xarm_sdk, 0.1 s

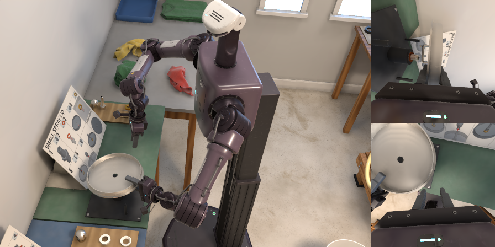R 384 -105 214, 14 12 -98, 9 -99 -11, 36. L 419 69 161, 74 -66 -12, 8 -8 99, 25. Base. Camera 412 1090 1476, -15 -71 -69, -99 16 5
right.set_servo_cartesian([384.3, -105.0, 213.7, -173.9, -8.7, 4.1])
right.set_gripper_position(277)
left.set_servo_cartesian([419.1, 68.8, 160.8, 96.8, -0.3, 48.5])
left.set_gripper_position(193)
base.move(0.0, 0.0, 0.0)

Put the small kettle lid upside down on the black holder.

right.set_servo_cartesian([391.7, -85.1, 211.0, -177.5, -4.5, 8.8])
left.set_servo_cartesian([417.2, 67.5, 147.5, 91.8, 0.2, 48.0])
left.set_gripper_position(0)
base.move(-0.1, 0.0, 0.0)
